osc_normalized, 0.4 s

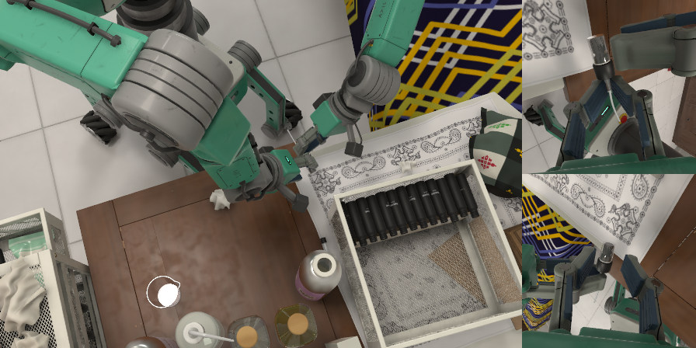R 460 -86 607, 25 56 -79, -31 -72 -62, 33. L 430 -48 590, -24 -57 -79, -32 -72 62, 6. Base. Camera 609 -393 1630, -20 23 -95, 80 60 -2

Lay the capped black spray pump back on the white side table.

[-0.184, -0.247, 0.340, 0.000, 0.000, 0.000, 0.43, 0.232, 0.204, -0.019, 0.098, 0.031, 0.353, 0.99, 0.000, 0.000, 0.000]
